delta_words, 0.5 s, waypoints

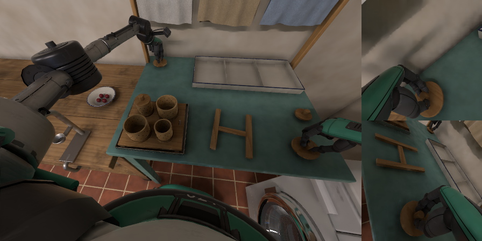R 401 391 159, 0 100 0, -56 0 83, 10, tips 15 34 124, 24 60 125, 6 58 125, -10 43 56, -22 42 51. L -126 402 677, 0 100 0, -19 0 -98, 10, tips 15 -31 124, 24 -57 126, 6 -56 125, -10 -43 56, -22 -42 51. Base. Head 14 52. Camera 433, -2 83 55, 100 2 0

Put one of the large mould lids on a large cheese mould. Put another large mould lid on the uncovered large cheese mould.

R left 40 up 50 close 10t501511497i499493498m500496498r500500500l501499500 L down 1 near 1 close 10t502489497i499508497m500503499r500501501l501500500 B500500500 E500500
